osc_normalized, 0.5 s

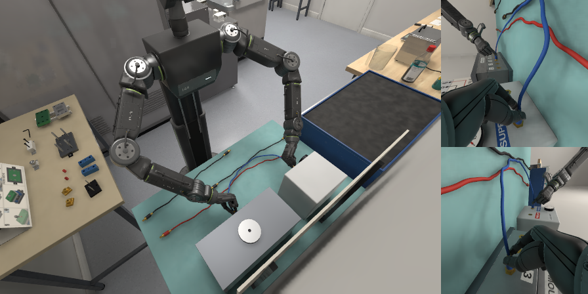R 573 -155 66, 74 1 -68, -2 100 0, 0, tips 18 31 105, 17 47 107, 5 38 53, -8 37 47, -18 35 43. L 571 208 65, 74 2 -67, -2 100 0, 0, tips 16 -29 106, 14 -43 106, 5 -38 53, -9 -36 47, -18 -35 43. Base. Camera 824 -344 921, -53 32 -79, 58 81 -6

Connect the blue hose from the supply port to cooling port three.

[0.006, -0.016, -0.001, 0.000, 0.000, 0.000, 1.00, 0.000, 0.000, 0.000, 0.000, 0.000, 0.000, 0.000, 0.000, 0.000, 0.000, 0.000, 0.000, 0.000, 0.000, 0.000, 0.004, 0.000, -0.002, 0.000, 0.000, 0.000, 1.00, 0.000, 0.000, 0.000, 0.000, 0.000, 0.000, 0.000, 0.000, 0.000, 0.000, 0.000, 0.000, 0.000, 0.000, 0.000, 0.000, 0.000, 0.000]
